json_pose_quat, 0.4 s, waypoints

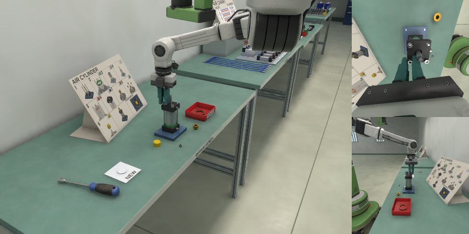R 848 -103 159, 0 0 -100, -90 -44 0, 14. Base. Camera -52 676 684, 65 -61 -45, -68 -73 1
{"arm": {"position": [0.848, -0.103, 0.159], "rotation": [0.000, -0.848, 0.530, -0.001], "gripper": 0.014}, "base": [0.000, 0.000, 0.000]}

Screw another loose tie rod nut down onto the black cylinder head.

{"arm": {"position": [0.848, -0.103, 0.160], "rotation": [0.000, -0.994, 0.112, 0.000]}}
